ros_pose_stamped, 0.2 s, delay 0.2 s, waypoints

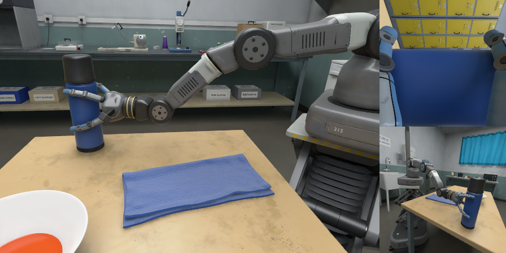R 391 -620 131, 52 -86 -1, -60 -37 71, 126, tips 0 -72 123, 67 0 124, 0 71 123, -71 0 123. Camera 713 -5 337, -74 -55 -39, -60 80 2
pose: {position: {x: 0.3906, y: -0.6197, z: 0.1315}, orientation: {x: 0.704, y: -0.082, z: 0.432, w: 0.557}}
gripper: {position: 0.1261}
thumb: {thumb_x: 0.0000, thumb_y: -0.0723, thumb_z: 0.1233}
index: {index_x: 0.0674, index_y: 0.0000, index_z: 0.1238}
middle: {middle_x: 0.0000, middle_y: 0.0706, middle_z: 0.1231}
ring: {ring_x: -0.0708, ring_y: 0.0000, ring_z: 0.1232}

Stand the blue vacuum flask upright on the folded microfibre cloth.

pose: {position: {x: 0.3906, y: -0.6197, z: 0.1314}, orientation: {x: 0.705, y: -0.079, z: 0.432, w: 0.557}}
gripper: {position: 0.1047}
thumb: {thumb_x: 0.0000, thumb_y: -0.0605, thumb_z: 0.1233}
index: {index_x: 0.0547, index_y: 0.0000, index_z: 0.1231}
middle: {middle_x: 0.0000, middle_y: 0.0560, middle_z: 0.1233}
ring: {ring_x: -0.0584, ring_y: 0.0000, ring_z: 0.1235}
